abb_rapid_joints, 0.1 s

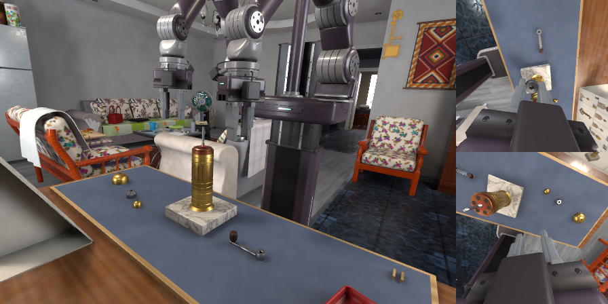R joints -8 20 26 93 0 41 -21, 453 -119 274, 0 -1 -100, 49 -87 1, 36. L joints -12 23 29 87 -1 41 81, 464 118 253, 0 0 -100, 93 -37 0, 27. Torso joints 800. Base. Camera 894 413 344, -78 -58 -25, -61 79 5
T_ROB_R: MoveAbsJ [-8.4,20.0,26.0,93.2,0.1,40.6,-20.9], vmax, fine, tool0;
T_ROB_R: g_MoveTo 35.9;
T_ROB_L: MoveAbsJ [-11.9,22.9,29.5,86.7,-0.9,41.1,81.0], vmax, fine, tool0;
T_ROB_L: g_MoveTo 26.6;
Set_torso [799.5];
Set_base [0.0,0.0,0.0];

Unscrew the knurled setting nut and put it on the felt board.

T_ROB_R: MoveAbsJ [-13.4,21.3,24.6,90.8,0.7,43.0,-16.3], vmax, fine, tool0;
T_ROB_L: MoveAbsJ [-6.4,25.2,32.5,87.6,-1.3,34.8,68.8], vmax, fine, tool0;
T_ROB_L: g_MoveTo 17.9;
Set_base [0.0,-0.2,0.0];
